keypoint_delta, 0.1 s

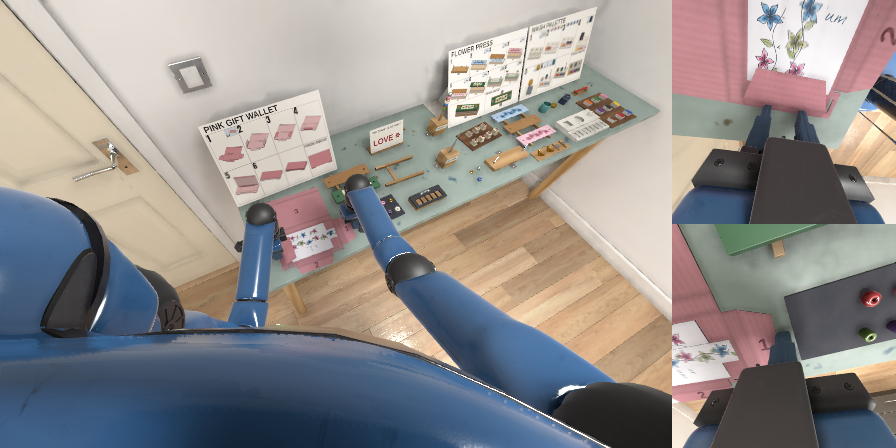R 66 831 460, 2 100 1, 93 -2 37, 0. L -202 821 352, -2 100 -1, 37 0 -93, 36. Base. Head 13 61. Camera 844, 0 87 49, 100 0 0

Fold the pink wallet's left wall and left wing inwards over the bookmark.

R499501500501500499501500499 L498494499501499501501500501 B500500500 E500500
